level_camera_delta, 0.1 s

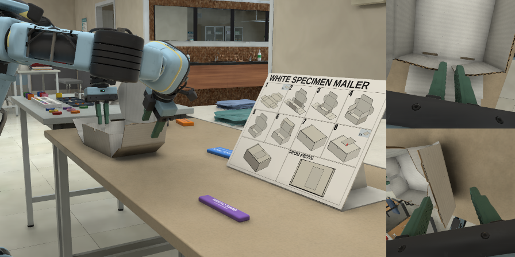R -124 216 1280, -34 79 51, 43 62 -66, 60. L -326 252 1593, 10 97 -22, -88 -2 -48, 14. Base. Camera 331, 0 17 98, 100 0 0

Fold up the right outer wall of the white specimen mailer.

R508498489500500500500 L500504500500500500501 B500500500
